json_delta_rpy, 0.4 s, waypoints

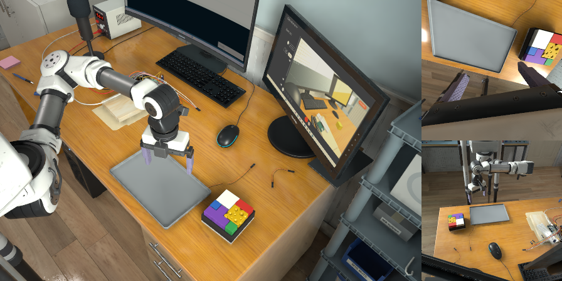R 555 -111 929, 0 0 -100, 46 -89 0, 110. Base. Camera 183 -597 1661, 51 46 -73, 68 -73 2

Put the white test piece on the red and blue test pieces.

{"arm": {"position": {"x": -5.6, "y": 9.8, "z": 4.0}, "rotation": {"roll": 0.2, "pitch": 0.1, "yaw": -4.3}}, "base": {"forward": -0.3, "left": 0.0, "turn_left": 0.0}}
